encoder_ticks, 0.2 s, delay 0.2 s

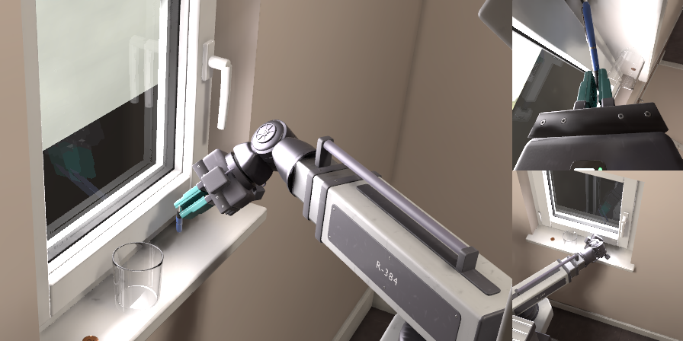R joints 34 28 28 49 -75 -122, 542 -173 120, 63 45 -64, -78 30 -55, 8. Torso joints 717. Camera -55 885 863, 36 -80 -48, -89 -45 8
2436,28,28,2602,1199,655,8,717

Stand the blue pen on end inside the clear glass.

2482,42,42,2818,1000,721,7,717
